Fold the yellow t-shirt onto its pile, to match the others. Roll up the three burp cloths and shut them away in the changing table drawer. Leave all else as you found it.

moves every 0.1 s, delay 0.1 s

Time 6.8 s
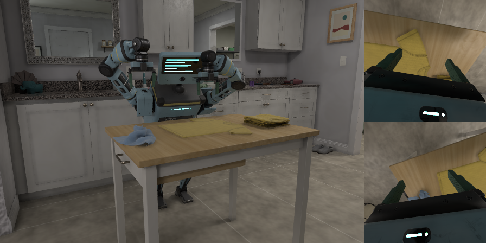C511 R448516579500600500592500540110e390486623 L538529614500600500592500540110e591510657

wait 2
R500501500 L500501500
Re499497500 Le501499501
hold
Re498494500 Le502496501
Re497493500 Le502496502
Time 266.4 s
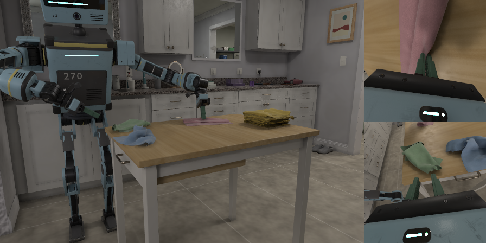C511 R402546531574553540548500412030e290490500 L530561590506593463487537592004e480503671

L497491503510500501500
L497492504511500502500
L497492505512500502500
L496492505513500502500
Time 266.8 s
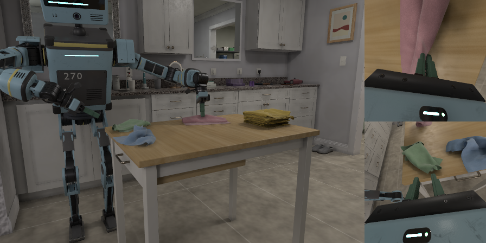C511 R402546531574553540548500412030e290490500 L529557592503598480486520597004e483500666

L495492505513500502500
L495492505513500502500
L496492505512500501500
L497494505511500501500
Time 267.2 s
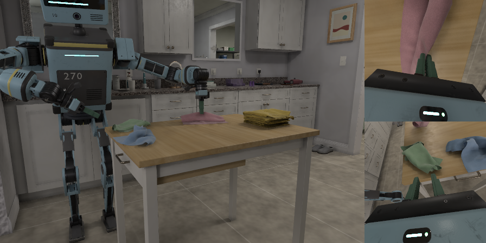C511 R402546531574553540548500412030e290490500 L527554594501600497485503599004e485501660

L497496504509500502500
L498498502505500501500
hold
hold
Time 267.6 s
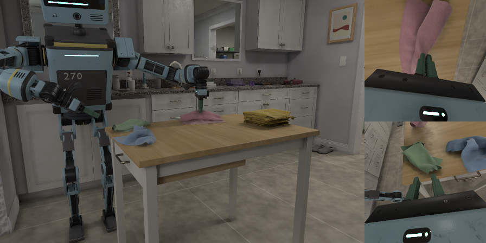C511 R402546531574553540548500412030e290490500 L526552595499600507485493599004e486501657

hold
L500500499
L500501497503500501500
L499503495506500501500
L499504493508500501500
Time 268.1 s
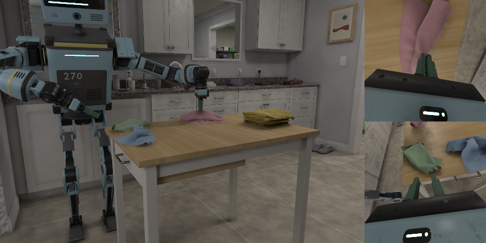C511 R402546531574553540548500412030e290490500 L526553594498599510485490598004e486502653

L499503492508500501500
L499503491508500501500
L499504491508500500500
L499505490507500500500
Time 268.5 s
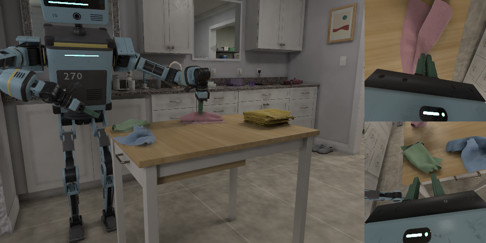C511 R402546531574553540548500412030e290490500 L525554591496598522486478597004e486505642

L499505490506500501500
L499506490506500501500
L500506491506500500500
L500506491505500500500
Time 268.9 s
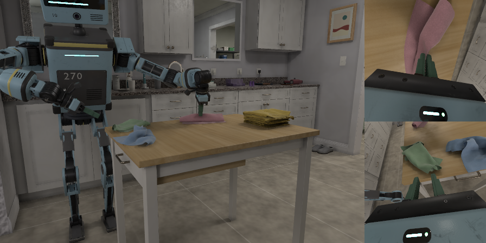C511 R402546531574553540548500412030e290490500 L525557586495595531486469594004e485506632

L499505491504500501500
L499506491504500501500
L500506492503500500500
L499505493502500500500
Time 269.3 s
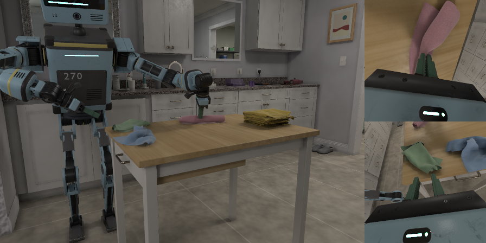C511 R402546531574553540548500412030e290490500 L525559583494593537486462592004e483506624

L499505493502501500500
L500504494502501500500
L500503495502500500500
L500502498
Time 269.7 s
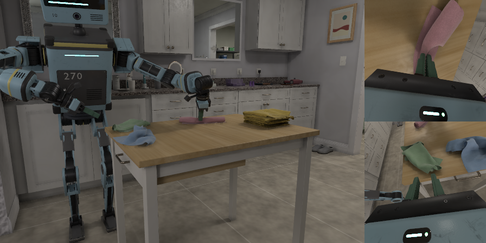C511 R402546531574553540548500412030e290490500 L525561580494591540487459590004e482506619

hold
hold
hold
L501500498
L501500496499500500500
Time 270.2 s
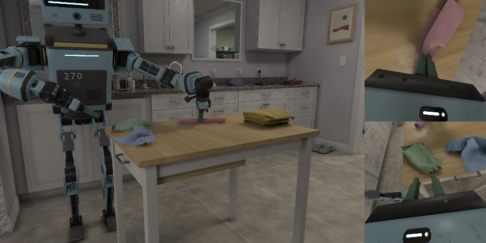C511 R402546531574553540548500412030e290490500 L525562579494591540487459590004e482506618

L500501493
L501501493
L501501493
L501501492499500500500
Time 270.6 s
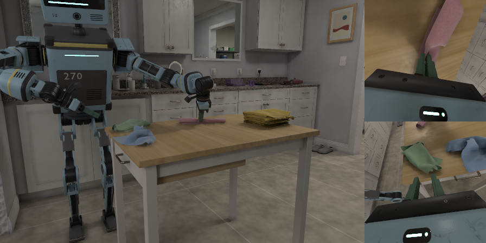C511 R402546531574553540548500412030e290490500 L525562577494592540487460591004e481505615

L501501492498500500500
L501501493498500499500
L501502492497500499500
L501503492497500500500
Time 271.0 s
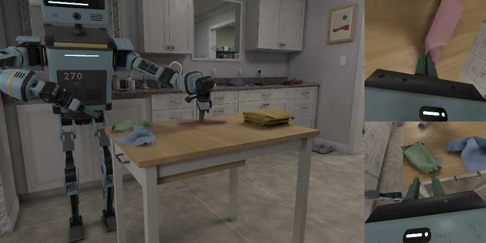C511 R402546531574553540548500412030e290490500 L526562573495593537486462592004e480504613

L501502493498500500500
L501502495498500499500
hold
hold
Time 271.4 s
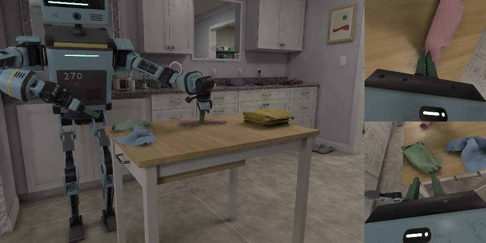C511 R402546531574553540548500412030e290490500 L526563571495594534486465593004e480504611

L500502500
hold
L500502500500500500514
L500501499500500500504
L501501497499500501507
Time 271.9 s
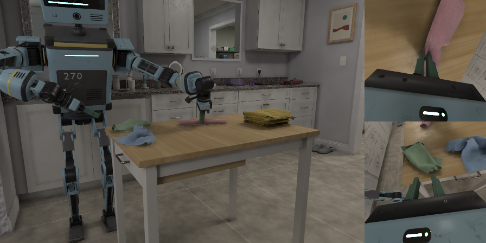C511 R402546531574553540548500412030e290490500 L526563571495594534486465593006e480504611

L501499497
L500498497500500500508
L500496498499500499500
L500493498498500499503
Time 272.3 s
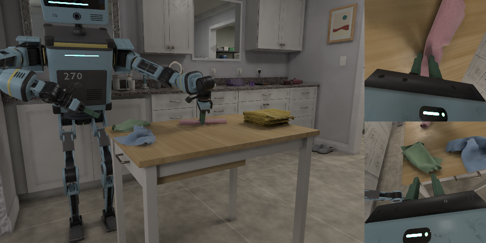C511 R402546531574553540548500412030e290490500 L526562569495594533486467593018e480503610

L501489499497500500500
L501486499495500500503
L501485499494500499500
L500486499494500499514
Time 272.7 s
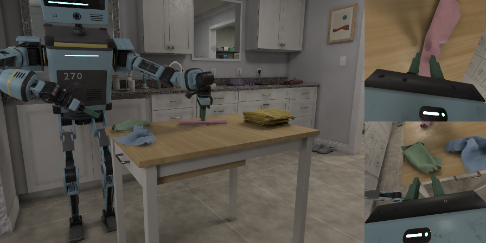C511 R402546531574553540548500412030e290490500 L527557569496596527486473595024e482503615

L500488500494500499500
L499490503493500499515
L499490507492500499500
L499490510491500500515
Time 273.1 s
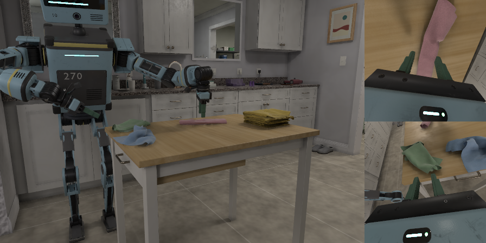C511 R402546531574553540548500412030e290490500 L526552570498599516486484598052e484505624

L499491511491500500500e506500533
L499492512491500499514
L498493510492500499500
L498494507494500499500
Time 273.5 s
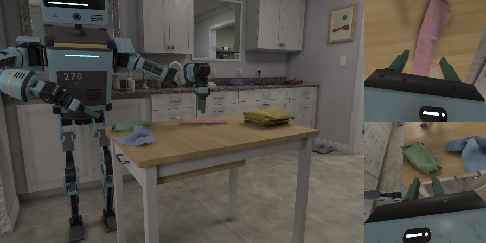C511 R402546531574553540548500412030e290490500 L526548575500600503486497599079e486505638

L499497503497500500500
hold
L500501500
hold
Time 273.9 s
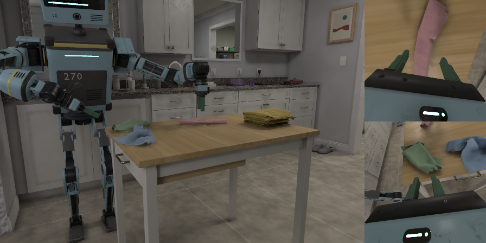C511 R402546531574553540548500412030e290490500 L525547575500600500486500599079e486505641

hold
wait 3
R501501499498499499500
R501501499496498498500
R501501498496498497500
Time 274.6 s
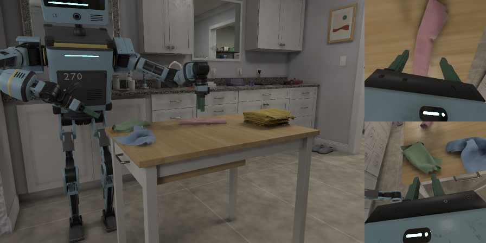C511 R403547531575553540549497413030e290491500 L525547576500600500486500599079e486505641

R502502497495498496500
R503502497493497496500e502500500
R503502497491496495500e503499500
R503503496490495494500e501502501
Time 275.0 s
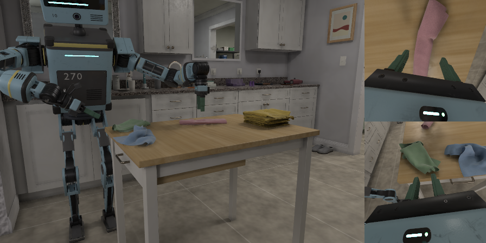C511 R404547530576552538552485416030e290491500 L525547576500600500486500599079e486504641

R503504495489495494500
R504503495488495493500
R505504495486494493500e501506501
R505504494485494492500e502504501
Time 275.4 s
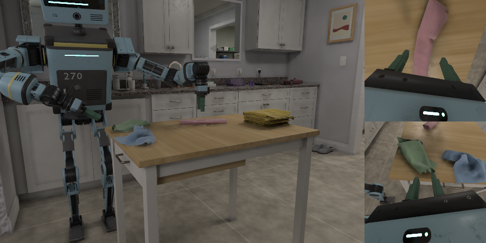C511 R405549527579551535556464425030e290494501 L525547576500600500486500599079e486504641

R505505493484493492500e502504501
R504505493483493492500e501506502
R505505493482493491500e501507502
R505505492480493491500e501507502
